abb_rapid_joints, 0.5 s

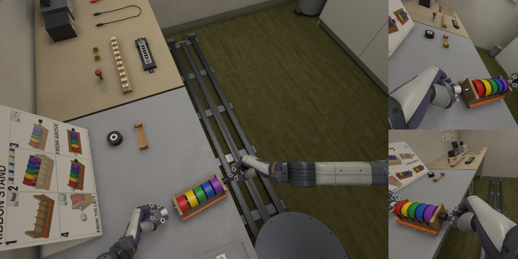R joints 5 3 -54 85 -19 -34 91, 424 162 42, 8 70 -71, 99 -12 0, 0, tips 15 50 122, 23 51 125, 6 49 125, -10 43 57, -22 41 52. L joints 22 54 -48 46 144 -60 -41, 461 421 45, -19 -78 -59, -98 11 17, 5, tips 16 -34 124, 16 -64 125, 7 -45 63, -10 -42 56, -22 -42 51. Torso joints 801. Base. Camera 300 373 814, 41 -24 -88, -56 -82 -4
T_ROB_R: MoveAbsJ [5.4,3.3,-54.4,85.2,-19.3,-34.2,90.6], vmax, fine, tool0;
T_ROB_R: g_MoveTo 0.0;
T_ROB_R: Set_thumb [15.0,49.8,122.3];
T_ROB_R: Set_index [23.0,50.7,125.3];
T_ROB_R: Set_middle [6.4,49.3,124.5];
T_ROB_R: Set_ring [-9.8,43.0,56.6];
T_ROB_R: Set_little [-21.6,41.2,51.6];
T_ROB_L: MoveAbsJ [21.9,54.5,-47.7,46.0,143.7,-60.0,-41.3], vmax, fine, tool0;
T_ROB_L: g_MoveTo 5.4;
T_ROB_L: Set_thumb [15.6,-33.8,124.3];
T_ROB_L: Set_index [15.8,-63.7,125.2];
T_ROB_L: Set_middle [6.6,-44.7,62.9];
T_ROB_L: Set_ring [-10.4,-42.1,56.0];
T_ROB_L: Set_little [-21.9,-41.5,51.4];
Set_torso [800.8];
Set_base [0.0,0.0,0.0];

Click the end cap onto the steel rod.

T_ROB_R: MoveAbsJ [5.4,3.2,-54.4,85.2,-19.4,-34.2,90.6], vmax, fine, tool0;
T_ROB_R: Set_thumb [20.3,81.5,101.9];
T_ROB_R: Set_index [18.1,32.1,115.0];
T_ROB_R: Set_middle [4.0,32.6,113.8];
T_ROB_R: Set_ring [-10.7,43.1,56.6];
T_ROB_R: Set_little [-21.9,41.2,51.5];
T_ROB_L: MoveAbsJ [22.8,53.3,-48.3,45.1,142.3,-62.2,-41.9], vmax, fine, tool0;
T_ROB_L: g_MoveTo 0.0;
T_ROB_L: Set_thumb [16.3,-47.5,120.2];
T_ROB_L: Set_index [17.6,-50.3,121.3];
T_ROB_L: Set_middle [6.6,-44.7,62.8];
T_ROB_L: Set_ring [-10.6,-42.4,55.6];
T_ROB_L: Set_little [-21.1,-40.7,52.2];
Set_base [-0.1,0.0,0.0];
